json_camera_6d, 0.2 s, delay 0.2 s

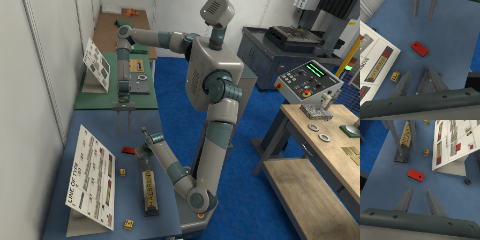R -336 59 1362, -3 98 19, -97 1 -24, 46. L -228 205 1259, -43 43 79, 71 -38 59, 56. Camera 1910, 14 -75 -64
{"right": {"position": [-0.336, 0.059, 1.362], "rotation": [0.239, 0.194, -0.951, -0.970, 0.014, -0.241], "gripper": 0.046}, "left": {"position": [-0.228, 0.205, 1.259], "rotation": [-0.552, -0.821, 0.145, 0.714, -0.375, 0.591], "gripper": 0.056}}

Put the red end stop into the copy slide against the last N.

{"right": {"position": [-0.335, 0.059, 1.363], "rotation": [0.239, 0.194, -0.951, -0.970, 0.014, -0.241], "gripper": 0.046}, "left": {"position": [-0.262, 0.176, 1.291], "rotation": [-0.730, -0.682, -0.051, 0.445, -0.530, 0.722], "gripper": 0.056}}
